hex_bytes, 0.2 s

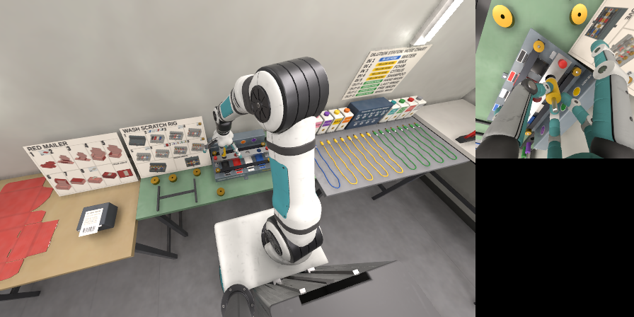R -80 665 536, -10 99 8, 11 -7 99, 20, tips 0 -17 147, 90 -29 145, 10 13 146, -12 16 146, -99 -32 140. Base. Head -14 54. Camera 837, 0 81 58, 100 0 0

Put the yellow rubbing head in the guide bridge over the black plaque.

8007EF83881C80B806F7A80080480C800800800800800800800800800800800800800800800800800
